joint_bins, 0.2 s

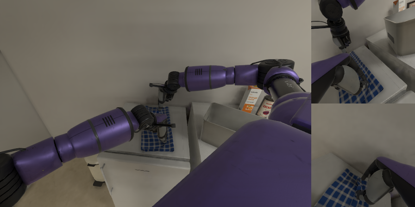R joints 89 70 -102 100 49 -57 88, 815 -650 77, 10 14 -98, 79 -62 -1, 30, tips 26 43 218, 27 121 220, 11 76 130, -18 70 116, -37 68 104. L joints 75 -19 -94 70 -125 51 -127, 551 -475 45, -17 -15 -97, -66 75 0, 0, tips 28 -70 215, 29 -95 217, 12 -79 109, -17 -75 98, -38 -73 89. Torso joints 525. Head -38 34. Camera 112 -55 730, 65 -51 -57, -61 -79 1

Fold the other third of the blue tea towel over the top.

133 113 126 121 133 104 119 45 128 128 128 128 128 128 128 128 128 128 128 128 128 128 128 128 128 128 128 128 128 128 0 128 128 128 128 128 128 128 128 128 128 128 128 128 128 128 128 128 128
